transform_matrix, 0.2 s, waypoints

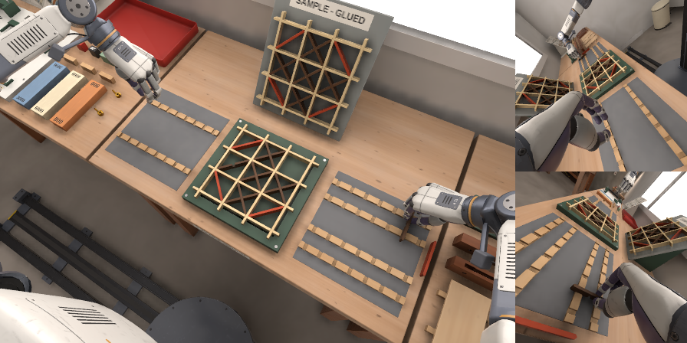R 624 -355 23, 0 8 -100, 11 99 8, 0, tips 15 38 124, 16 54 126, 7 43 69, -10 40 61, -20 38 55. L 550 349 138, 0 0 -100, -2 100 0, 17, tips 15 -31 124, 24 -62 125, 6 -62 125, -10 -40 66, -21 -39 59. Camera 262 -196 740, 36 27 -89, 52 -85 -5
right matrix: -0.994 0.105 -0.001 0.624 0.105 0.991 0.082 -0.355 0.010 0.081 -0.997 0.023; gripper: 0.000; thumb: 0.015 0.038 0.124; index: 0.016 0.054 0.126; middle: 0.007 0.043 0.069; ring: -0.010 0.040 0.061; little: -0.020 0.038 0.055
left matrix: -1.000 -0.017 -0.001 0.550 -0.017 1.000 -0.004 0.349 0.001 -0.004 -1.000 0.138; gripper: 0.017; thumb: 0.015 -0.031 0.124; index: 0.024 -0.062 0.125; middle: 0.006 -0.062 0.125; ring: -0.010 -0.040 0.066; little: -0.021 -0.039 0.059

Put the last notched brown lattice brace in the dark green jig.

right matrix: -0.994 0.105 -0.001 0.624 0.105 0.991 0.082 -0.355 0.009 0.081 -0.997 0.027; thumb: 0.016 0.049 0.121; index: 0.018 0.043 0.122; ring: -0.010 0.040 0.062
left gripper: 0.016; index: 0.024 -0.063 0.125
